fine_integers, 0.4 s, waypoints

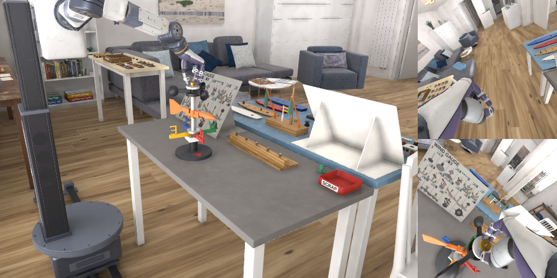R 439 -469 315, -1 -1 -100, 100 8 -1, 22, tips 15 29 124, 24 65 125, 6 65 125, -10 43 55, -22 42 51. L 419 402 513, 5 -13 -99, -94 -35 0, 0, tips 15 -38 125, 16 -56 126, 6 -44 74, -10 -40 66, -22 -39 59. Base. Camera -224 -1683 598, 49 80 -36, 85 -52 0
43921,-46906,31534,-21246,-23133,141,2159,1463,2870,12397,2368,6543,12507,560,6515,12521,-978,4321,5549,-2214,4222,5101,41857,40222,51268,25084,-17454,1804,0,1513,-3832,12460,1601,-5574,12579,628,-4354,7442,-965,-4042,6619,-2164,-3938,5902,0,0,0

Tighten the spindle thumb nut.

43983,-47004,31646,-26806,-16485,79,785,1615,4450,11922,2231,5881,12351,545,5594,12187,-986,4343,5528,-2183,4227,5115,41912,40140,51270,25108,-17400,1837,45,1447,-3856,12444,1578,-5582,12579,628,-4358,7455,-973,-4084,6555,-2129,-3926,5925,3,-21,0
